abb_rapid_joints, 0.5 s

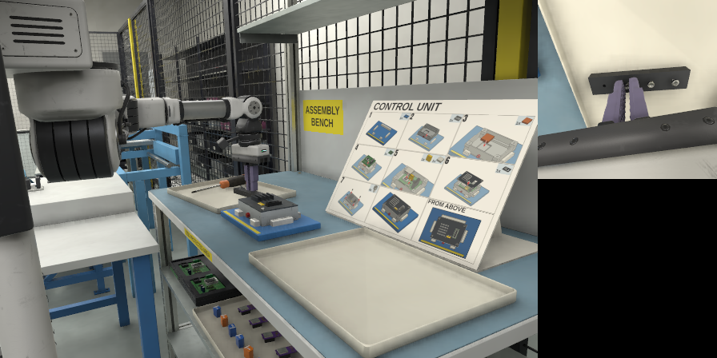R joints -65 94 92 74 85 89 -11, 785 290 886, 0 0 -100, -5 100 0, 8. Torso joints 609. Base. Camera 48 -628 1145, 65 74 -20, 75 -66 -5
MoveAbsJ [-64.8,94.0,92.3,73.7,85.4,89.1,-11.4], vmax, fine, tool0;
g_MoveTo 7.7;
Set_torso [609.1];
Set_base [0.0,0.0,0.0];

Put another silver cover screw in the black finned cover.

MoveAbsJ [-65.2,97.1,88.9,75.2,83.3,93.1,-13.4], vmax, fine, tool0;
g_MoveTo 0.1;
